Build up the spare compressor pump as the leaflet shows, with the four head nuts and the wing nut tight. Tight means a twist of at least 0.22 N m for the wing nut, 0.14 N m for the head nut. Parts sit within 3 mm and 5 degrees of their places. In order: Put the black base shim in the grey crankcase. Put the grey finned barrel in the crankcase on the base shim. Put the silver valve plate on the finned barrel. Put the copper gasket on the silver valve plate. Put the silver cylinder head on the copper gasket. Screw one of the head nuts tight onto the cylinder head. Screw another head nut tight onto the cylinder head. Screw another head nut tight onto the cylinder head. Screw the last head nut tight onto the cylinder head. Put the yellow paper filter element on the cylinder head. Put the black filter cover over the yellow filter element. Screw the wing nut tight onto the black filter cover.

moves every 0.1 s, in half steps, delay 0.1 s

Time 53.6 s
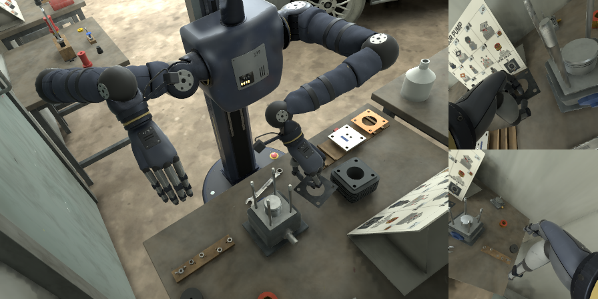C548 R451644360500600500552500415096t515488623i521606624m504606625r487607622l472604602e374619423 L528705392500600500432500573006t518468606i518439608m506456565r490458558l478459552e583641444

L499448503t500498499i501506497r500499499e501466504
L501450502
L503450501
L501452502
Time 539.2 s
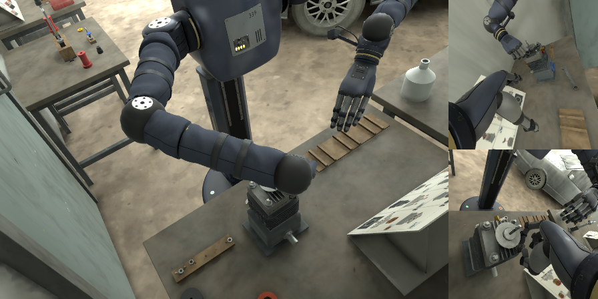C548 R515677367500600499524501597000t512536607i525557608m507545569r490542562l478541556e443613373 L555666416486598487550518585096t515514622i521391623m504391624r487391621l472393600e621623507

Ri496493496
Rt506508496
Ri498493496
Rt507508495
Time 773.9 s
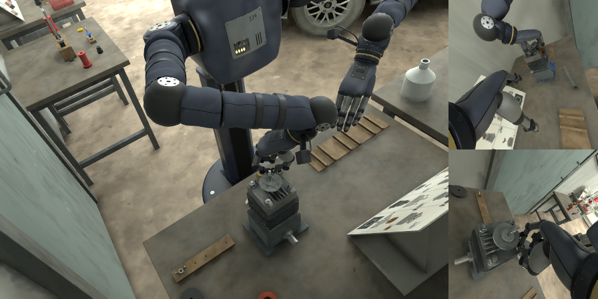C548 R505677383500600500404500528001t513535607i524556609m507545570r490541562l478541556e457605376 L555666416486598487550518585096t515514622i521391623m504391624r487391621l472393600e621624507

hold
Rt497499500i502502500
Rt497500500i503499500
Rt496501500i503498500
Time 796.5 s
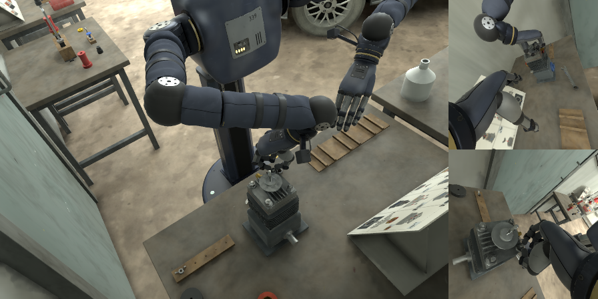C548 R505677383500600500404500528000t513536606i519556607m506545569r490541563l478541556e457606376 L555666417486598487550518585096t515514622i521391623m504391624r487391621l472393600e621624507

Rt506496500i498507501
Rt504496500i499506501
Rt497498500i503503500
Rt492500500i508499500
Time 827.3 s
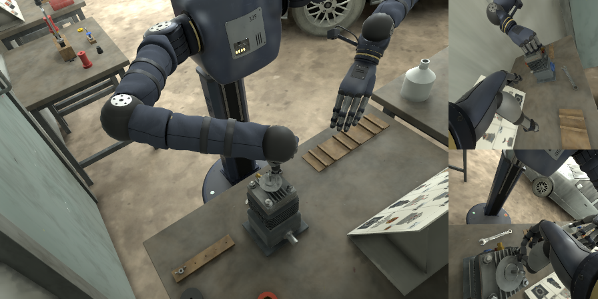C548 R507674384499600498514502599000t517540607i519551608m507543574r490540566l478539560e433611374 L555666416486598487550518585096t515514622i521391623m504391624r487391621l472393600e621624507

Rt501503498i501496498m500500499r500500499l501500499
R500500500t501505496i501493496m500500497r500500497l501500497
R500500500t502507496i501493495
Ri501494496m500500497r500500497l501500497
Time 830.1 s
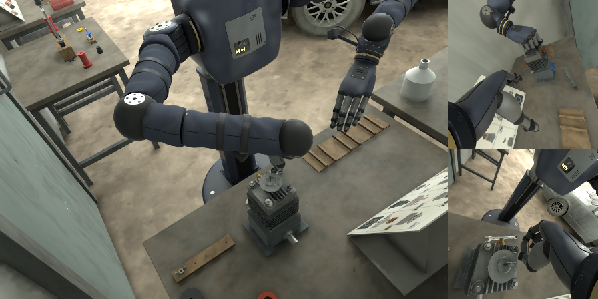C548 R507672384500600499479501598000t517543606i519549608m507544567r490542560l479541554e440611374 L555666416486598487550518585096t515514622i521391623m504391624r487391621l472393600e621624507

R498500501501466502500
R499498498500466500500
R499500498500468500500
R498500497498468501500e521492502
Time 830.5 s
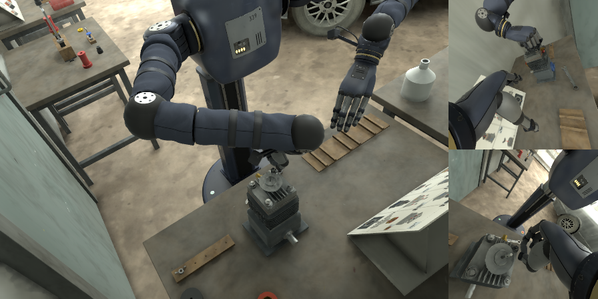C548 R507672383501600500455501589000t518543606i520549607m507544568r490542560l478540555e445611374 L555666416486598487550518585096t515514622i521391623m504391624r487391621l472393600e621624507

R499498498498468501500
R499498498500468500500
R499500498501468502500
R497500499501468502500
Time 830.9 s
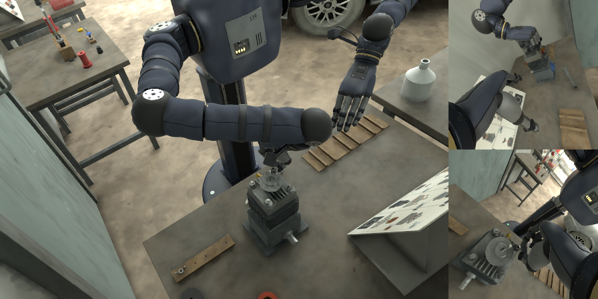C548 R506672383500600500434500576000t518543606i520549607m507544568r490542560l478540555e450610374 L555666416486598487550518585096t515514622i521391623m504391624r487391621l472393600e621624507

R497500499500470500500e515486504
R497500499500474500500e513474505
R497498499500478500500
R500498500500484500500e509486503
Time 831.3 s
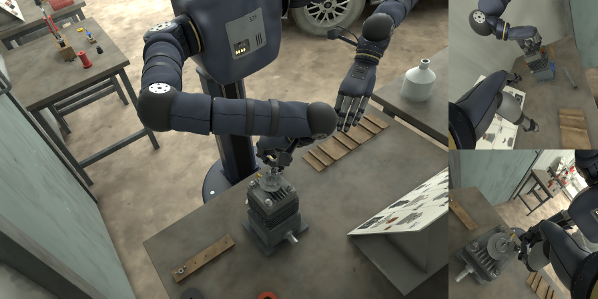C548 R506672383500600500420500560000t518543606i520549607m507544568r490542560l478540555e453607375 L555665416486598487550518585096t515514622i521391623m504391624r487391621l472393600e621624507

R500500500500492500500
hold
hold
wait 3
R498502501500486500500t501507495i501494495m500500501
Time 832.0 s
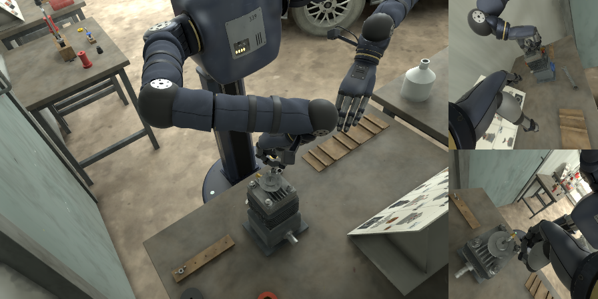C548 R506672383500600500417500555000t518543606i520549607m507544568r490542560l478540555e454606375 L555666416486598487550518585096t515514622i521391623m504391624r487391621l472393600e621624507

R498502501500472500500t501500499i500501498m500500503r500499502l501499502
R500502500500464500500t500492501i498510500m499500505r500499505l501499504
R499500498500460500500t500487502i498514501m499500502r500499505l500499504e512490504
R499502498500462500500t500488502m500500502r500499503l500500502e513478505
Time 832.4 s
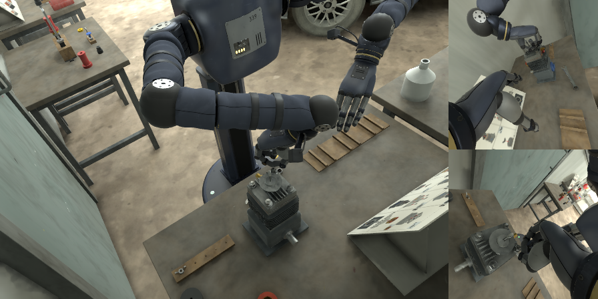C548 R506672383500600500408500540000t517542605i519553607m507544571r490541563l479539557e455606375 L555666416486598487550518585096t515514622i521391623m504391624r487391621l472393600e621624507

R499504498498468501500m500500502r500500501l500500502e513474508
R497510499500482500500l500500501
R497514499500494500500
R499514498m500500501
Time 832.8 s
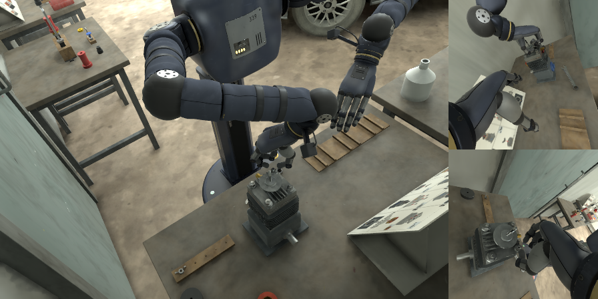C548 R505673382500600500402500518008t517530607i518564608m506544574r490540566l479539560e457602376 L555666416486598487550518585096t515514622i521391623m504391624r487391621l472393600e621624507

R500514500
hold
R501502502
hold
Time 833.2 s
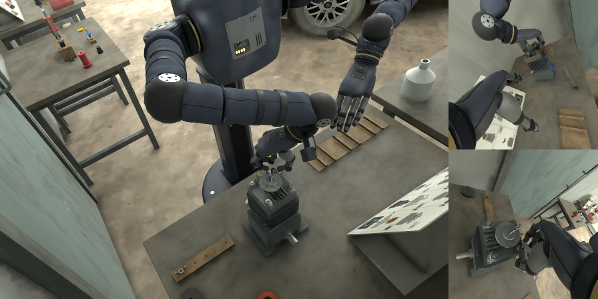C548 R505676382500600500402500518009t517530607i518564608m506544574r490540566l479539560e458604376 L555666416486598487550518585096t515514622i521391623m504391624r487391621l472393600e621624507

hold
hold
R500502500
R500504500
hold
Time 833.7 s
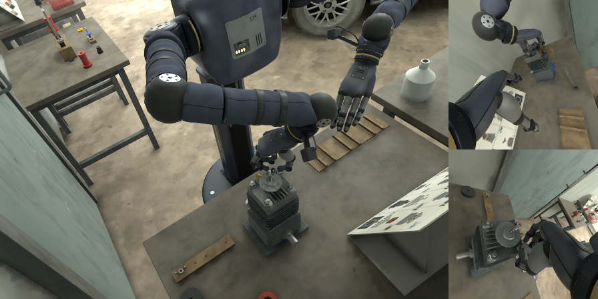C548 R505676382500600500402500518009t517530607i518564608m506544574r490540566l479539560e458604376 L555666416486598487550518585096t515514622i521391623m504391624r487391621l472393600e621624507

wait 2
Rt500505500i501495500
hold
Ri500494500
Ri500494500
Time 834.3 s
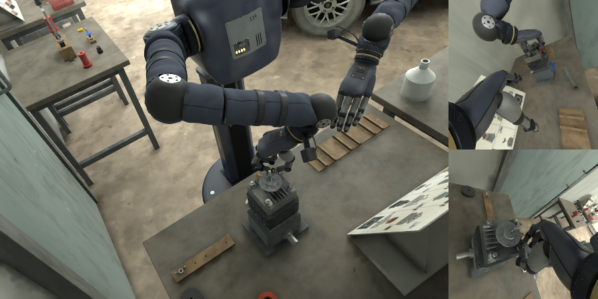C548 R505677382500600500402500518003t517533607i518560608m506544574r490540566l479539560e458604376 L555666416486598487550518585096t515514622i521391623m504391624r487391621l472393600e621624507

Rt500501499i500499499
Rt500499498i500497498
R500502500t500501498i501496497m500500498r500500499l500500498
Rm500500497r500500497
Rt501503499i501494498m500500497l500500497
Rt501504498m500500497r500500497
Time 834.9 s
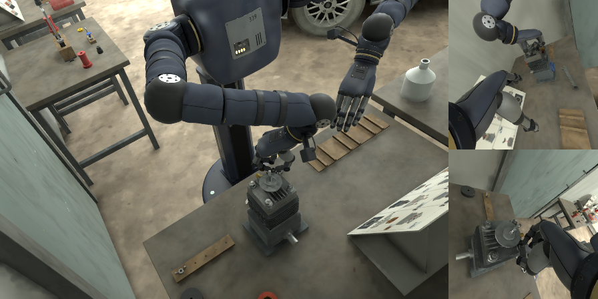C548 R505677382500600500402500518001t517534606i518558608m506544573r490540564l479539558e458604376 L555666416486598487550518585096t515514622i521391623m504391624r487391621l472393600e621624507

Rt500505498i501493497m500500497r500500497l500501498
Rm500500497l501501498
Rt501506497i502492496m500500497r500501498l500501498
hold
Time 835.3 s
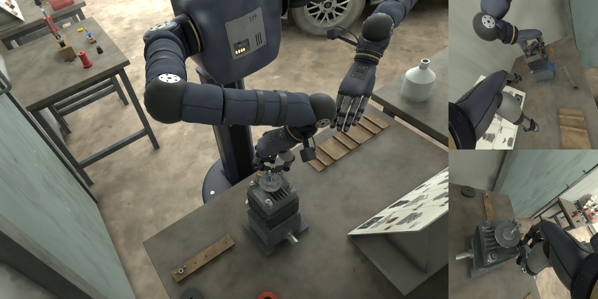C548 R505677382500600500402500518001t517534606i518558608m506544569r490540561l479540555e458604376 L555666416486598487550518585096t515514622i521391623m504391624r487391621l472393600e621624507

Rt501507496i502491495m500500497r500501498l500501498
hold
Rt501509496i501490495m500501498r500501498l500501498
hold
Rm500501498r499501498l500500498
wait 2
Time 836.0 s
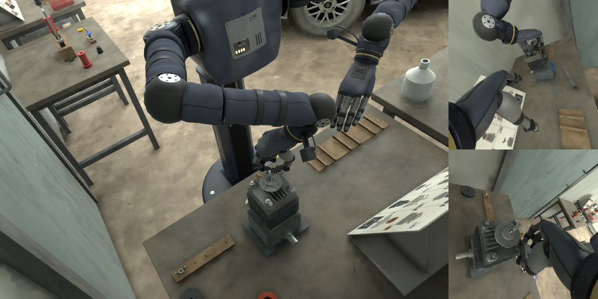C548 R505677382500600500402500518002t518534606i519557608m506545563r490542557l478541551e458604376 L555666416486598487550518585096t515514622i521391623m504391624r487391621l472393600e621624507

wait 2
Rt501506497i501496497m500500501r500500501l500500501
Rt500498500i500504500m500500502r500499502l500499502
Rt499498500i501505500m500500503r500499503
Rt496498500i504503500m500500503l501499502
Rt492500500i507500500r500500502
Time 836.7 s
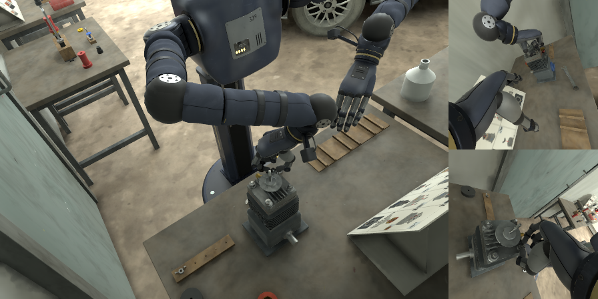C548 R505677382500600500402500518005t517533606i520561608m506545565r490541559l478540553e458604376 L555666416486598487550518585096t515514622i521391623m504391624r487391621l472393600e621624507

Rt491501500i508497500m500500502l501500501
Rt494502500i505496500r500500501l500500501
Rt500505499i500494499r500500501l500500501
Rt505510498i495490497m500500501r500500501l500500501
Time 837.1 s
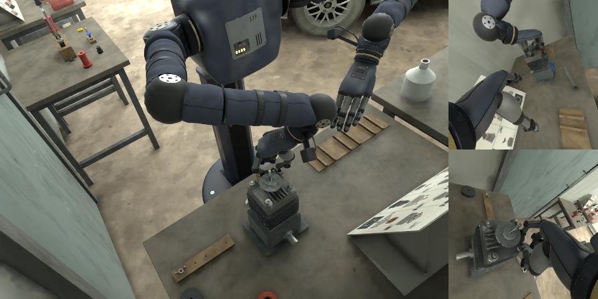C548 R505677382500600500402500518002t508534606i529558608m506545568r490542560l479540554e458604376 L555666416486598487550518585096t515514622i521391623m504391624r487391621l472393600e621624507

Rt507512496i493488495r500500501
Rt508508497i494491495
Rm500500501r500500501
Rt509508496l500500501
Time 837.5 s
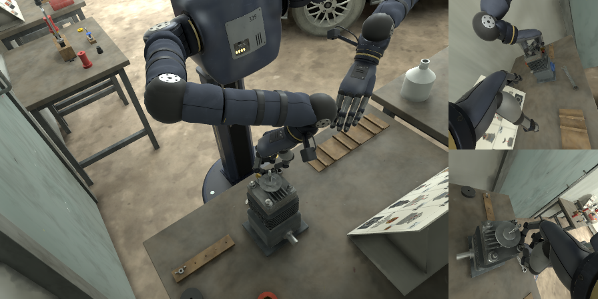C548 R505676382500600500402500518000t509537607i526556609m506545569r490542561l479540555e458604376 L555666416486598487550518585096t515514622i521391623m504391624r487391621l472393600e621624507

hold
Rt510509495
hold
hold
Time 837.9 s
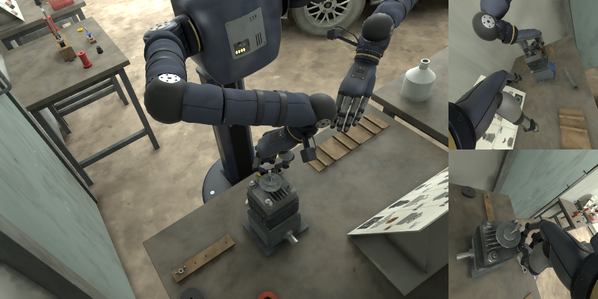C548 R505676382500600500402500518000t510537607i525557609m506545569r490542562l478540556e458604376 L555666416486598487550518585096t515514622i521391623m504391624r487391621l472393600e621624507

Rt510509494
hold
Rt505498499i498501499
Rt503497499i499504499
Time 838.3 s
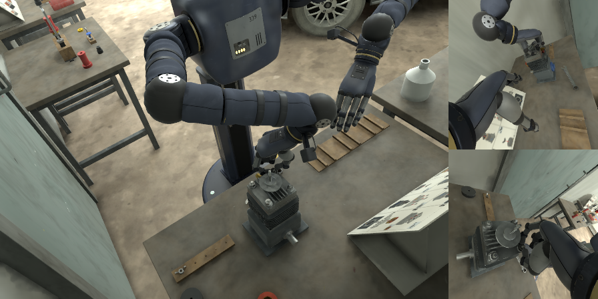C548 R505677382500600500402500518000t510536607i524557609m506545569r490542562l478540556e458604376 L555666416486598487550518585096t515514622i521391623m504391624r487391621l472393600e621624507

R501500502i500504499
Rt498499500i502502500
Rt496500500i504500500
Rt495501500i505498500
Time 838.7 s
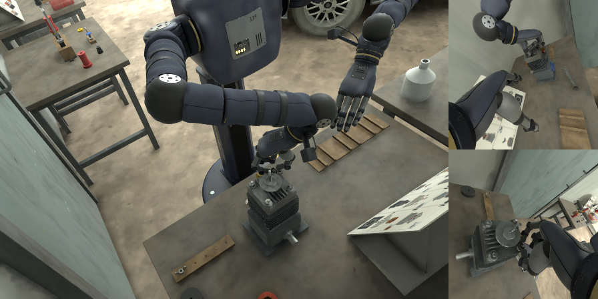C548 R505677382500600500402500518004t512533606i525560609m506545569r490542562l478540556e458604376 L555666416486598487550518585096t515514622i521391623m504391624r487391621l472393600e621624507

Rt495501500i503498500m500500501
Rt499503500i500496499
Rt504507498i496492497
Rt508511496i493489495
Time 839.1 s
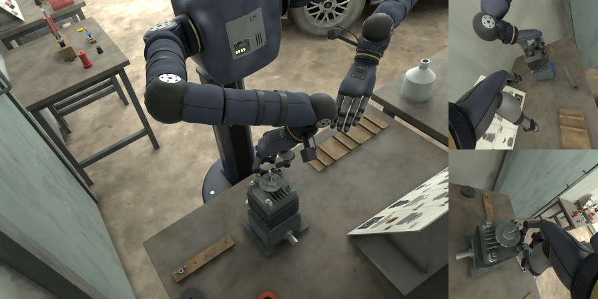C548 R505677382500600500402500518000t508535606i528557608m506545570r490542562l478540556e458604376 L555666416486598487550518585096t515514622i521391623m504391624r487391621l472393600e621624507

Rt508508498i494491496
Rt508507498
hold
Rt509508496i497490494
hold
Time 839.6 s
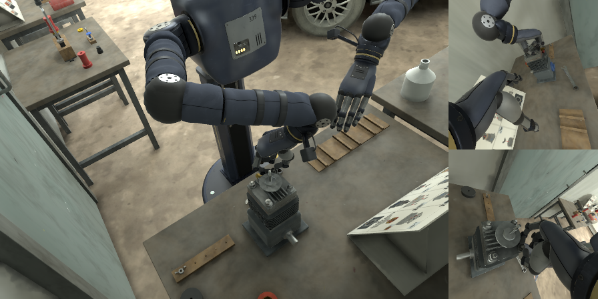C548 R505676382500600500402500518000t510537607i525557610m506545570r490542562l478540556e458604376 L555666416486598487550518585096t515514622i521391623m504391624r487391621l472393600e621624507

R501502502t509508495
Rt509508495
Ri496490493
hold
Rt503499500i498500499
Rt502498499i500502499
